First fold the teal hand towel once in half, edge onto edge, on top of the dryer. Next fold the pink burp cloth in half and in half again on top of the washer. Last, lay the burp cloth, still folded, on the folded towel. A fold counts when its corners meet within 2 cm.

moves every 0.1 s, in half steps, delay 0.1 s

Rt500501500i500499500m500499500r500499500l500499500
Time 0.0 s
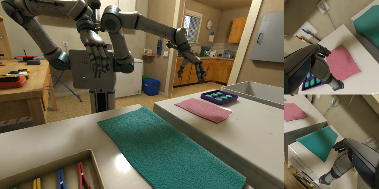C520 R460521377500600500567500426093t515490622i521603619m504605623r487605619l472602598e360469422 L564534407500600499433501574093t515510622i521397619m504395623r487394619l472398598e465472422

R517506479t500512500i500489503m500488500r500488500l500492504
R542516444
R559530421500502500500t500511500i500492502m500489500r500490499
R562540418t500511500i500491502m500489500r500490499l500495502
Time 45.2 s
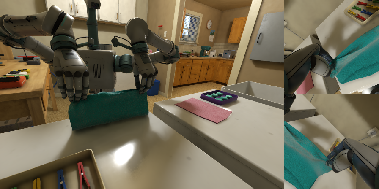C520 R458537338498600503562503421000t517536623i522553621m504548623r488548620l472550606e366494396 L501539369485596522444474579003t516455619i518436623m506438624r487444620l473443607e545509446

hold
hold
hold
R504512491500502498500 L508512490497500497500
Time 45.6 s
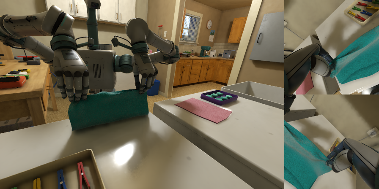C520 R458537338498600502562503421000t517536623i522553621m504548623r488548620l472550606e366494396 L501539369485597521444474579003t516455619i518436623m506438624r487444620l473443607e545509446

R510526481 L514524480492502494500
R515534476498504499500 L516530473490502492500
R515536476498504499500 L516532473490502492500
R513534478498504499500 L515534476488502493500
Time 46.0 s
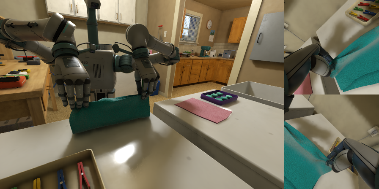C520 R460543334499600501560502420000t517536623i522553621m504548623r488548620l472550606e368497395 L504544364490598516444481581003t516455619i518436623m506438624r487444620l473443607e546511446

R513536478 L515534476488504493500
R514536480500504498500 L515534476490504494500
R512540483 L513536476490502494500
R510536483500502500500 L509534479490502494500
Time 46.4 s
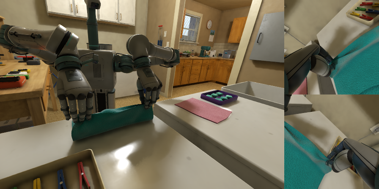C520 R463550330500600501557501418000t517536623i522553621m504548623r488548620l472550606e372501393 L507551359495599510445489583003t516455619i518436623m506438625r487444620l473443607e547514446

R509534485500502500500 L508532482490504494500e504522501
R509532487498502500500 L508530484491504496500i502524492
R508530490 L509528487491502496500
R505518495500502500500 L504516493m499518492
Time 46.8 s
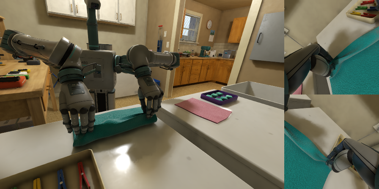C520 R465558327500600501556501417000t517536623i522553621m504548623r488548620l472550606e376505391 L510558355499600503447497585003t517454619i520435623m506438625r487444620l473443607e547517446

hold
R500500500
L500500500
Rt505542475m501488494 Lt503471481
Rt502531484i498485493m500497497r499507501l498506501 Lt501482489i499517495m500511494r500496500l499496500
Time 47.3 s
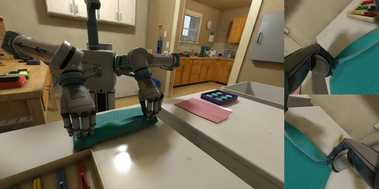C520 R465559326500600501556501417000t517536623i522553621m504548623r488548620l472550606e377506391 L510559354500600502447499585003t518454619i522435623m505438625r487444620l473443607e547518446

Rt499506496i499505501m500512501r499517501l498513502 Lt498504500i499503499m499499497r501490500l499492501
Rt499487500i500515502m500524501r499525501l500522502 Lt497521503i499493500m499490498r501486500l499485500
Rt500483500i503519502m501520500r500517499 Lt497525504i500491500m499490499r501490499l500487500
Rt500482500i502517501m500514499r501508499l501512500 Lt498524503i500490500m500491500r500491499
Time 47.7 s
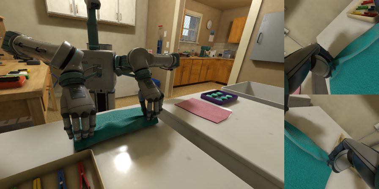C520 R465559326500600501556501417007t515537621i520560622m504558623r486563621l471562608e377506391 L510559354500600502447499585010t517460619i521435623m504434623r487435620l472435608e547518446

Rt500492499i501508500m500507499r501504499l501506499 Lt499510501i500496500m500497500l501495499
Rt500499500i500501500m500503500 Lt500501500
Li500501500
hold
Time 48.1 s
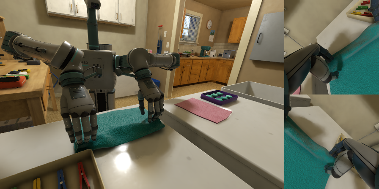C520 R465559326500600501556501417038t515521621i522574623m504573623r487573620l472575608e377506391 L510559354500600502447499585039t515480622i521426623m504426623r487427619l473425608e547518446

hold
hold
R500498500 L500498500
R500486500 L500488500
R498474500 L502476501
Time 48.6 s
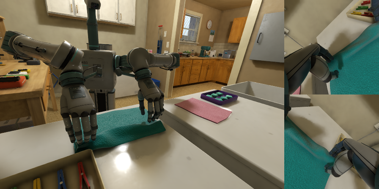C520 R465559326500600501556501417037t515522622i521573623m504573623r487574620l472575608e377506391 L510559354500600502447498585037t515478622i521426623m504427623r487426619l473425608e547518446

R498466500 L502466501
R498464500 L500462502
R498460500 L500460502
R496458501 L502460501
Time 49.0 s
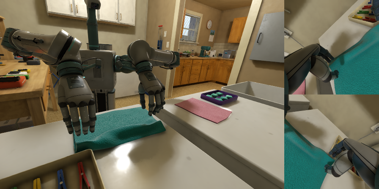C520 R465552326500600501556501417037t515522622i521573623m504573623r487574620l472575608e377503392 L510552354500600501447499585037t515478622i521427623m504427623r487426619l473425608e547517446

R496452501 L502454501500502502500
R498454500 L502452501
R500470500 L500470502
hold
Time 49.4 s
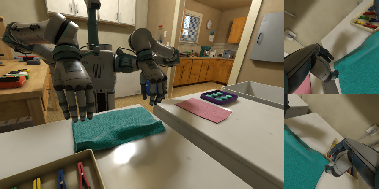C520 R464542326500600501556501417037t515522622i521573623m504573623r487574620l472575608e377500393 L511542355499600501448498585037t515478622i521427623m504427623r487426619l473425608e547514446

hold
hold
R495490512498500499500 L533494516500498498500t500506500i500494500m500494500r500494500l500494499
R487480524495498495500 L566488535t500511500i500489500m500489500r500489500l500491498
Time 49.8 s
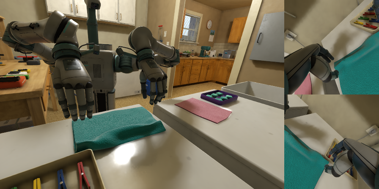C520 R464542326500600501556501417037t515522622i521573623m504573623r487574620l472575608e377499394 L511542355499600502448498585037t515478622i521426623m504426623r487426619l473425608e547514446

R484472533494496493500 L582488546500496500500t500510500
R483474537494496493500 L582490546500496500500l499494499
R479476540494496493500 L583494543500496498500
R476476545496494493500 L585496543500496498500
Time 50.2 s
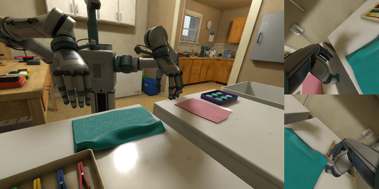C520 R461536333505600496558494418037t515522622i521573623m504573623r487574620l472575608e368496395 L529540365499600501445499584058t515489622i521416623m504416623r487416619l472415606e550522458

R474474554496492493500 L590496546
R474472560496490493500 L591496549500496500500
R473474565498488490500 L590500547500494500500
R471476567498488490500 L587506544
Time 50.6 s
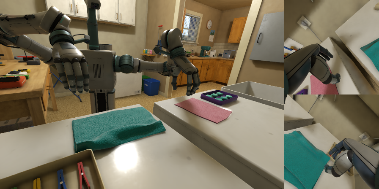C520 R455531345511599493562487423037t515522622i521573623m504573623r487574620l472575608e355493400 L548539376499600500443499582058t515489622i521416623m504416623r487416619l472414605e551533469

R469478572498486492500 L585514543501496498500e492534541
R468476576498484492500 L581520542501496498500
R468478578498484492500 L574524539502496500500
R471482575498484492500 L566524535500496500500
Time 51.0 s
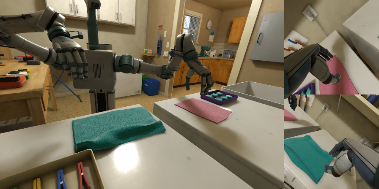C520 R449526361519598492569481430037t515522622i521573623m504573623r487574620l472575608e341494406 L566543385500600501441499581058t515489622i521416623m504416623r487416619l472414605e549541477

R473484573500484492500 L561528530500496498500
R474486568500484494500 L556526527500496498500
R475486566500484494500 L552526526
R478488559501486496500 L545524524500498500500
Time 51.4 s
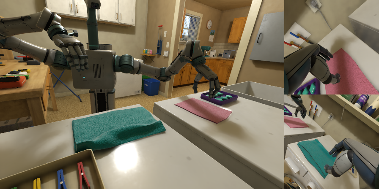C520 R444522375525597492574476438037t515522622i521573623m504573623r487574620l472575608e329497413 L578548392500600501439499579058t515489622i521416623m504416623r487416619l472414605e547546482

R486494534500492498500 L526514514
R495498512 L509506504
R500500498502498500500
hold
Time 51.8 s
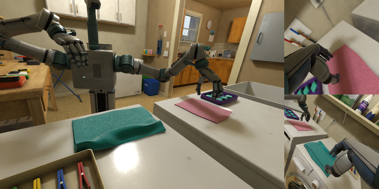C520 R441521384528596493578474443037t515522622i521573623m504573623r487574620l472575608e324500416 L584552395500600501438499579058t515489622i521416623m504416623r487416619l472414605e546549484

hold
L498502500
L498514500
L496528501
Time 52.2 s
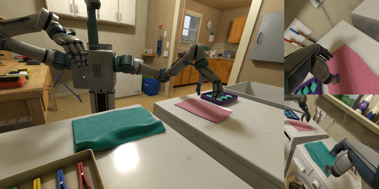C520 R441521383528596494578474443037t515522622i521573623m504573623r487574620l472575608e324500416 L584552395500600501438499579058t515489622i521416623m504416623r487416619l472414605e545549484

L495536503
L497538503
L496536501
L494536501
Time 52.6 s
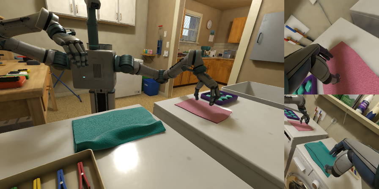C520 R441521383528596494578474443037t515522622i521573623m504573623r487574620l472575608e324500416 L583560395500600501438499579058t515489622i521416623m504416623r487416619l472414605e544552486

L495536503
L497534503
L498524500
L500512500
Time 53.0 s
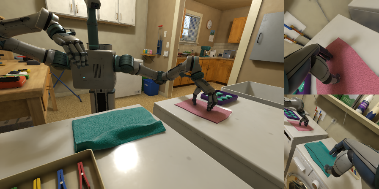C520 R441521383528596494578474443037t515522622i521573623m504573623r487574620l472575608e324500416 L582567396500600501438499578058t515489622i521416623m504416623r487416619l472414605e542555489

L500510500
L500508500
Li500501500
Lt501501500
R502500500 L490506509m501501500
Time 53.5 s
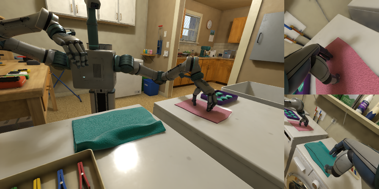C520 R440521383528596494578474443037t515522622i521573623m504573623r487574620l472575608e324500416 L582567396500600501438499578058t514489622i521416623m504415623r487416619l472414605e541555489

L480506519
L473506525
L473506525
L473506525m500501500
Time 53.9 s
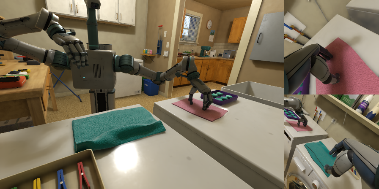C520 R441521383528596494578474443037t515522622i521573623m504573623r487574620l472575608e324500416 L577567400500600501438500578057t515487622i521416623m505415623r487416619l472414605e539557492

L474506527500500502500t501503500i501501500
L474506527t502503500
L471506526t502504501
L472506528m499501500
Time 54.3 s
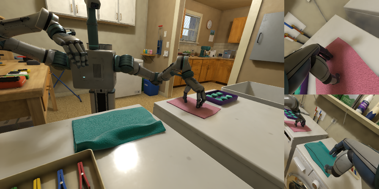C520 R441521383528596494578474443037t515522622i521573623m504573623r487574620l472575608e324500416 L572567405500600500438500578058t515488621i522416623m505416623r487416619l472414605e536559497

L473506525t501503501
L484506517
Lt500503501i499501501
hold
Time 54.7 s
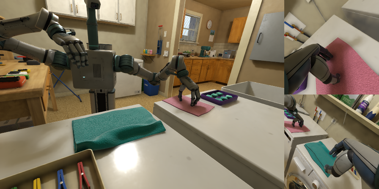C520 R441521383528596494578474443037t515522622i521573623m504573623r487574620l472575608e324500416 L567567409500600500438500578058t516489622i522416623m504416623r487416619l472414605e532560501

hold
Lt500497500m500506500r500506500l500505501
Lt500496499i500499499m500505500
Lm500505500
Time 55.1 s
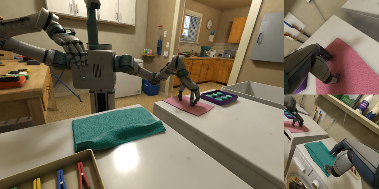C520 R440521383528596494578474443037t515522622i521573623m504573623r487574620l472575608e324500416 L567567409500600501438499578056t516488622i521417623m504418623r487418619l472417606e532560501

L502506500t499496500m500505500r500505500l500501500
Lr500505500l500508501
Lt500497500m500505500r500505500l500514501
Lt500501500i500495499m500505500r500505500
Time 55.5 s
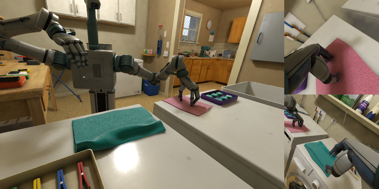C520 R441521383528596494578474443037t515522622i521573623m504573623r487574620l472575608e324500416 L567567409500600500438500578052t515486622i521417623m504421623r487424619l472420607e532560501

Lm500506500r500504500l501510501
Lr500504500l501507500
Lm500506500r500504500
Lm500506500r500504500l500507500
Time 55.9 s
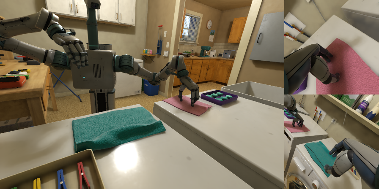C520 R441521383528596494578474443037t515522622i521573623m504573623r487574620l472575608e324500416 L567567409500600500438500578053t515486622i521413623m504425623r487430619l473436608e532560501

Lm500506500r500504500l499504500
Lm500506499r500504500l500504500
L500508500m500507499r500504500l500505499
Lr500504500l500506499
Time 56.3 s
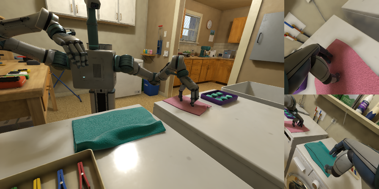C520 R441521383528596494578474443037t515522622i521573623m504573623r487574620l472575608e324500416 L567567409500600500438500578050t515486622i521412623m504430623r488435619l473442608e532560501

L500506502m500505500r500504500
Lm500505500r500504500l500501500
Lm500505500r500504500l500504499
Lm500506500r500504500
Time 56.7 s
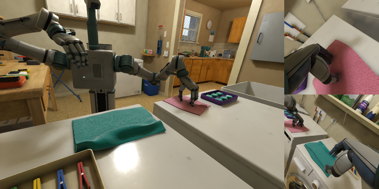C520 R441521383528596494578474443037t515522622i521573623m504573623r487574620l472575608e324500416 L567567409500600500438500578048t515486622i521412623m503435623r488440619l472447607e532560501

Lm501506500r500504500
Lm501506500r500504500
Lm500506499r500504500
Lm500506499r500504500
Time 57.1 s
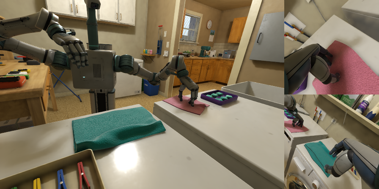C520 R441521383528596494578474443037t515522622i521573623m504573623r487574620l472575608e324500416 L567567409500600500438500578045t515486622i521412623m504440623r488445619l472450606e532560501

Lm500506500r500504500
Lm500506500r500505500
Lt500496500i500501500m500501499r499496501l499494501
Lt501481497i500509501m500504497r500484500l500481502
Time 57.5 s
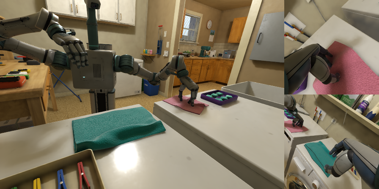C520 R441521383528596494578474443037t515522622i521573623m504573623r487574620l472575608e324500416 L567567409500600500438500578043t515486622i521413623m504446623r487450619l472450606e532560501

Lt503467490i500517500m501508495
Lt504459483i500524498m501512494r501492499l501490501
Lt503470486i500522497m501512496r500502500l501501500
Lt502476489i500521495m501515496r500510500l500510500
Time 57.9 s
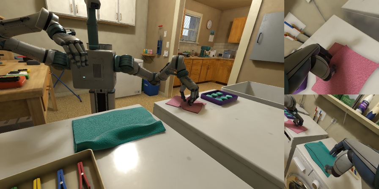C520 R441521383528596494578474443037t515522622i521573623m504573623r487574620l472575608e324500416 L567567409500600500438500578005t518459615i521429623m504449621r488435619l472433608e532561502

Lt501480491i500517495
Lt502478489i500516495r500508500l500508499
Lt502477488i499516495m502515492r500506500l500506499
hold
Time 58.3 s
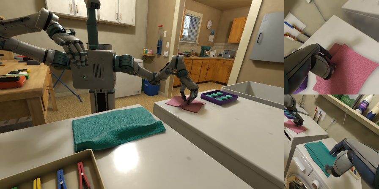C520 R440521383528596494578474443037t515522622i521573623m504573623r487574620l472575608e324500416 L567567409500600500438500578000t519457616i521435622m503450624r487445620l473444607e532560502

Lt501477487r500503500l500503500
hold
hold
L502490500500504500500
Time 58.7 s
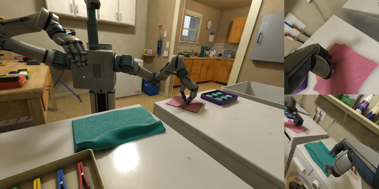C520 R440521384528596494578474443037t515522622i521573623m504573623r487574620l472575608e324500416 L567567409500600500438500578000t519456616i520434622m504449624r487449620l472447607e532560502

L502476500500508500500t501477487
L502466500500512502500t501477487i500517495r500501500
L500460502500514502500t501477487l500501500
L500458502502516501500
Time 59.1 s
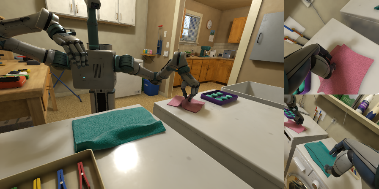C520 R441521383528596494578474443037t515522622i521573623m504573623r487574620l472575608e324500416 L567561409499600501444499583000t519455616i520435622m504448625r487450620l473447607e534559500

L502458500505518505500t501477486i501517495r500501500
L502460500511520510500
L502464500515522511500
L501470498518522514500
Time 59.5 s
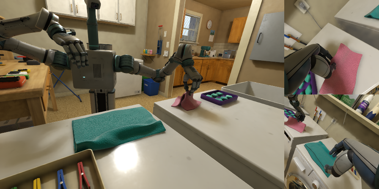C520 R441521383528596494578474443037t515522622i521573623m504573623r487574620l472575608e324500416 L567552410495600506456492590000t520455616i521435622m504448625r487451620l473448607e539553497

L501480498518520516500i499517495
L501490498513512511500t500476486
L502496500505504505500
Ll500501500
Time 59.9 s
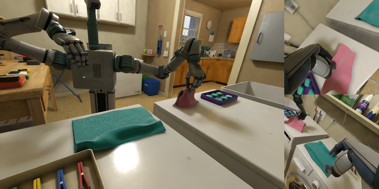C520 R441521383528596494578474443037t515522622i521573623m504573623r487574620l472575608e324500416 L567548410487598517469479593000t520455617i520435622m504448625r487451620l473448607e544544491

hold
Lr500501500
hold
hold
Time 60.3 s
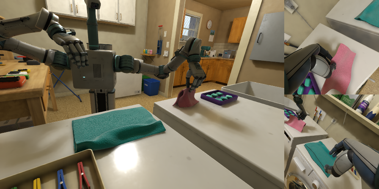C520 R441521383528596494578474443037t515522622i521573623m504573623r487574620l472575608e324500416 L567548410487598517469479593000t520455617i520435622m504448625r487451620l473449606e544544491

hold
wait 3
L500496500513502501500
L498490499525504502500
L495486497532506502500
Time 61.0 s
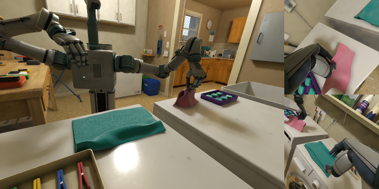C520 R441521384528596494578474443037t515522622i521573623m504573623r487574620l472575608e324500416 L567547410487596524470473592000t520455617i520435622m504448625r487452620l473449606e545542490

L497488497529506501500
L500494498519504501500
L500498500
hold
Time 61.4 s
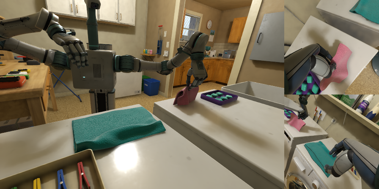C520 R441521383528596494578474443037t515522622i521573623m504573623r487574620l472575608e324500416 L567545410487591540474458587000t520455617i520435622m504448625r487452620l473449606e548534484

hold
hold
hold
hold
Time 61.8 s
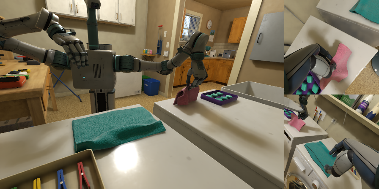C520 R441521383528596494578474443037t515522622i521573623m504573623r487574620l472575608e324500416 L567545410487591540474458587000t520455617i520435622m504448625r487452620l473449606e548534483

hold
hold
hold
hold
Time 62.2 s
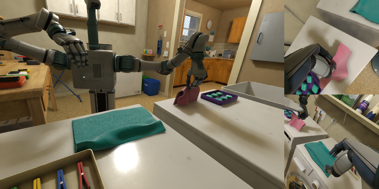C520 R441521383528596494578474443037t515522622i521573623m504573623r487574620l472575608e324500416 L567545410487591540474458587000t520455617i520435622m504448625r487452620l473449606e548534484

hold
L501502498502500500500
L509508487507500502500
L516516475512500505500
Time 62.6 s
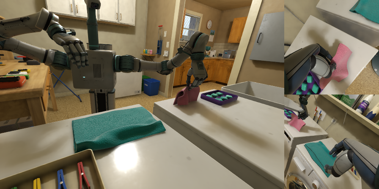C520 R441521383528596494578474443037t515522622i521573623m504573623r487574620l472575608e324500416 L567545410486590541474457586000t520455617i520435622m504448625r487452620l473449606e548534483

L521522470512500507500
L523524469510498508500
L523524469508498506500
L523522469508498506500t501475485i500518495
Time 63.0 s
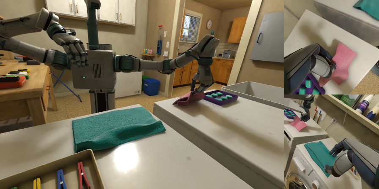C520 R441521383528596494578474443037t515522622i521573623m504573623r487574620l472575608e324500416 L572550404481586548476448582000t520456617i520435622m504448625r487452620l473449606e550531475

L525522469506498507500
L527524467504498507500i500518494
L525522469504498507500t501474484l500501500
L525518469503498505500r500501500
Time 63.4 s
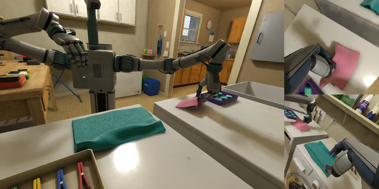C520 R441521383528596494578474443037t515522622i521573623m504573623r487574620l472575608e324500416 L577555397475582552478443579000t520456618i521436622m504448625r487452620l473449606e551528466

L525516469503498505500
L523514469503498505500
L521512470501498504500
L518508475500498502500
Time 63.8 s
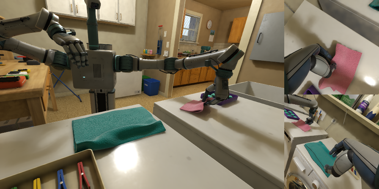C520 R441521383528596494578474443037t515522622i521573623m504573623r487574620l472575608e324500416 L582558390470579553480440577000t520455618i521436622m504448625r487453620l473450606e550525456

L511504485
hold
hold
L500500502
